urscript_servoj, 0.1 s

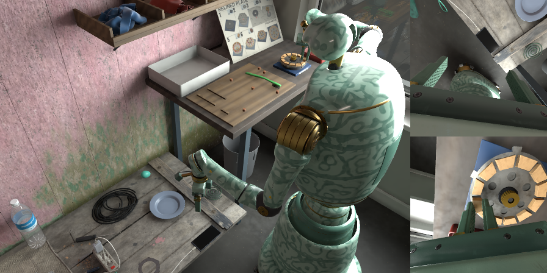R joints 53 87 -40 85 123 -110 -78, 426 -597 884, -1 0 -100, 93 36 -1, 15. L joints 14 6 4 103 54 -131 73, 422 292 630, 0 0 -100, 47 -88 0, 110. Torso joints 229. Base. Camera -139 991 1746, 46 -60 -66, -80 -61 0
servoj([0.9315, 1.5139, -0.7013, 1.4828, 2.1443, -1.9218, -1.3673]) # right
rq_move(221) # right
servoj([0.2466, 0.1044, 0.0672, 1.7893, 0.9398, -2.2902, 1.2788]) # left
rq_move(0) # left
set_torso([0.229])
set_base([0.000, 0.000, 0.0000])

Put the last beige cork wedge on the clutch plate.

servoj([0.9254, 1.5186, -0.7040, 1.4811, 2.1425, -1.9095, -1.3777]) # right
rq_move(237) # right
set_base([0.000, 0.000, 0.0002])
